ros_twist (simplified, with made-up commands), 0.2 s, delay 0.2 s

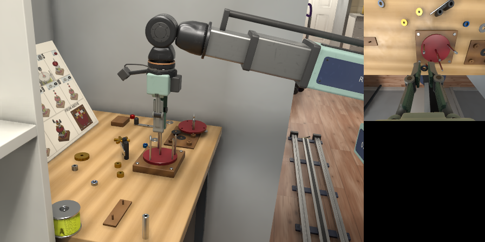R 682 23 129, 0 1 -100, -9 -100 -1, 15. Base. Camera 557 847 466, 8 -93 -36, -99 -10 4

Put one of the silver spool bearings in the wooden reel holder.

twist: {linear: {x: -0.003, y: -0.012, z: -0.029}, angular: {x: 0.00, y: 0.00, z: 0.00}}
gripper: {position: 0.010}
cmd_vel: {linear: {x: 0.000, y: 0.000}, angular: {z: 0.00}}
